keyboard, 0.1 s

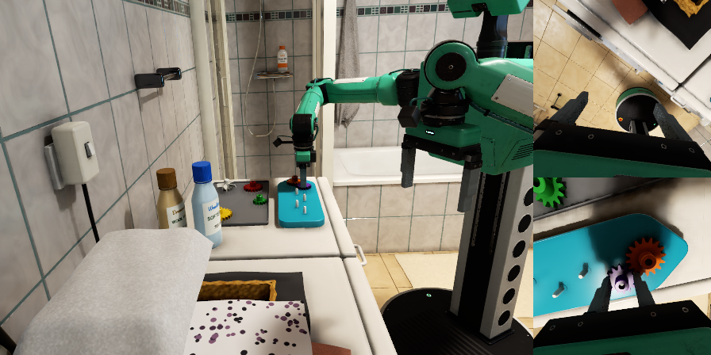R 110 483 1247, 0 100 0, 9 0 100, 37. L 275 257 592, 0 100 0, -43 0 90, 110. Camera 533, -2 35 94, 100 4 0

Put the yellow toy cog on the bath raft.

R> a1 r6
